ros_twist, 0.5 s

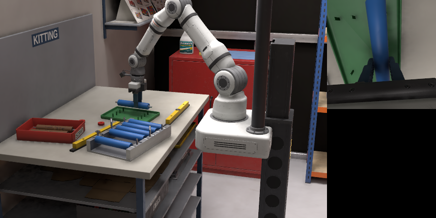R 551 -209 59, 1 0 -100, -14 -99 0, 31. Base. Camera -233 2004 780, 27 -91 -30, -96 -28 0

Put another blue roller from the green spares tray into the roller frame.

twist: {linear: {x: -0.023, y: 0.109, z: 0.155}, angular: {x: 0.00, y: 0.00, z: -0.02}}
gripper: {position: 0.018}
cmd_vel: {linear: {x: 0.000, y: 0.000}, angular: {z: 0.000}}
